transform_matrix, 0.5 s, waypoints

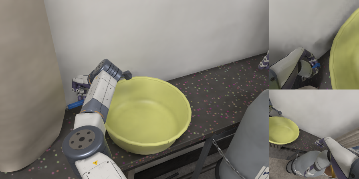R 503 -136 433, 0 0 -100, 100 0 0, 96, tips 15 -12 123, 21 106 124, 4 106 125, -13 107 122, -28 104 102. L 765 373 130, -13 30 -95, -92 -40 0, 9, tips 15 -33 124, 24 -57 125, 7 -58 125, -11 -42 56, -22 -42 51. Base. Camera -10 330 919, 71 -14 -69, -13 -99 6
right matrix: 0.000 1.000 0.001 0.503 1.000 0.000 0.000 -0.136 0.000 0.001 -1.000 0.433; gripper: 0.096; thumb: 0.015 -0.012 0.123; index: 0.021 0.106 0.124; middle: 0.004 0.106 0.125; ring: -0.013 0.107 0.122; little: -0.028 0.104 0.102
left matrix: 0.379 -0.916 -0.130 0.765 -0.866 -0.401 0.299 0.373 -0.326 -0.001 -0.945 0.130; gripper: 0.009; thumb: 0.015 -0.033 0.124; index: 0.024 -0.057 0.125; middle: 0.007 -0.058 0.125; ring: -0.011 -0.042 0.056; little: -0.022 -0.042 0.051
base: 0.000 0.000 0.000

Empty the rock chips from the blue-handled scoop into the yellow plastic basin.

right matrix: 0.000 1.000 0.001 0.503 1.000 0.000 0.001 -0.136 0.001 0.001 -1.000 0.433
left matrix: 0.378 -0.916 -0.133 0.778 -0.866 -0.401 0.300 0.318 -0.328 0.002 -0.945 0.183; gripper: 0.000; thumb: 0.017 -0.045 0.120; index: 0.023 -0.050 0.123; middle: 0.006 -0.052 0.123; ring: -0.011 -0.043 0.056
